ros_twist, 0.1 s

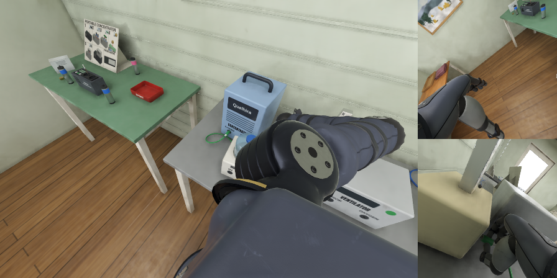R -68 -679 31, -29 -10 -95, -95 9 29, 2, tips 18 34 106, 19 58 108, 7 45 63, -10 42 56, -22 42 51. L 430 218 398, 0 0 -100, -100 0 0, 96, tips 15 12 123, 21 -106 124, 4 -106 125, -13 -107 122, -28 -104 102. Base. Head -58 50. Camera 91 -65 666, 34 -55 -77, -85 -53 0

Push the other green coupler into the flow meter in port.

right_twist: {linear: {x: -0.002, y: -0.010, z: -0.004}, angular: {x: 0.00, y: 0.00, z: 0.00}}
right_gripper: {position: 0.000}
right_thumb: {thumb_x: 0.000, thumb_y: 0.000, thumb_z: 0.000}
right_index: {index_x: 0.000, index_y: 0.000, index_z: 0.000}
right_middle: {middle_x: 0.000, middle_y: 0.000, middle_z: 0.000}
right_ring: {ring_x: 0.000, ring_y: 0.000, ring_z: 0.000}
right_little: {little_x: 0.000, little_y: 0.000, little_z: 0.000}
left_twist: {linear: {x: 0.000, y: 0.000, z: 0.000}, angular: {x: 0.00, y: 0.00, z: 0.00}}
left_gripper: {position: 0.096}
left_thumb: {thumb_x: 0.000, thumb_y: 0.000, thumb_z: 0.000}
left_index: {index_x: 0.000, index_y: 0.000, index_z: 0.000}
left_middle: {middle_x: 0.000, middle_y: 0.000, middle_z: 0.000}
left_ring: {ring_x: 0.000, ring_y: 0.000, ring_z: 0.000}
left_little: {little_x: 0.000, little_y: 0.000, little_z: 0.000}
cmd_vel: {linear: {x: 0.000, y: 0.000}, angular: {z: 0.00}}
head: {pan: 0.00, tilt: 0.00}
